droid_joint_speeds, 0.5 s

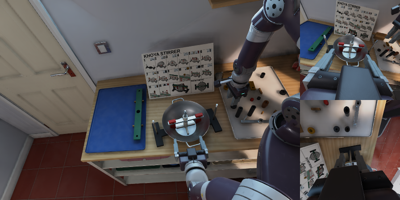R joints 55 15 41 118 5 6 94, 211 -397 195, 1 0 -100, -44 90 0, 35. L joints -26 12 85 69 -51 -57 12, 381 -131 228, 29 -87 -40, -95 -32 0, 94. Torso joints 907. Base. Camera 338 150 937, 29 -52 -80, -95 -27 -18

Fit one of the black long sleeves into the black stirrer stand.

[0.46, 0.27, 0.16, -0.18, -0.14, -0.26, -0.32, 0.63, 0.00, 0.01, 0.00, -0.01, 0.00, 0.00, 0.00, 0.00, 0.002, 0.000, 0.000, 0.000]
